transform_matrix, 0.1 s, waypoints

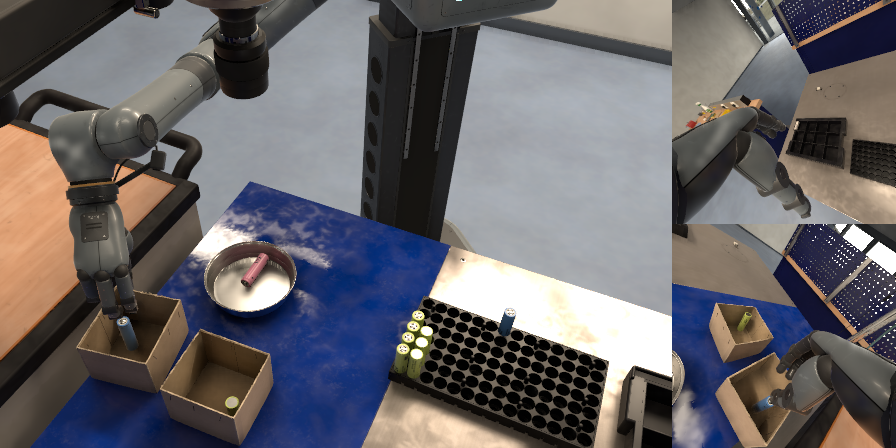R 372 -699 132, 7 -2 -100, 98 -18 7, 24, tips 17 26 124, 25 67 125, 6 67 125, -13 40 66. L 606 -1 479, 0 0 -100, -100 0 0, 96, tips 17 13 122, 29 -106 123, 6 -107 125, -18 -107 121. Camera 993 -623 841, -65 25 -71, 35 94 1
right matrix: 0.177 0.982 0.069 0.372 0.984 -0.177 -0.015 -0.699 -0.003 0.071 -0.997 0.132; gripper: 0.024; thumb: 0.017 0.026 0.124; index: 0.025 0.067 0.125; middle: 0.006 0.067 0.125; ring: -0.013 0.040 0.066
left matrix: 0.000 -1.000 0.000 0.606 -1.000 0.000 0.001 -0.001 -0.001 0.000 -1.000 0.479; gripper: 0.096; thumb: 0.017 0.013 0.122; index: 0.029 -0.106 0.123; middle: 0.006 -0.107 0.125; ring: -0.018 -0.107 0.121

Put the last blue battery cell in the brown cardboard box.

right matrix: 0.175 0.982 0.065 0.407 0.985 -0.175 -0.010 -0.584 0.001 0.065 -0.998 0.141; gripper: 0.025; thumb: 0.016 0.025 0.124
left matrix: 0.000 -1.000 0.000 0.607 -1.000 0.000 0.000 -0.001 0.000 0.000 -1.000 0.479
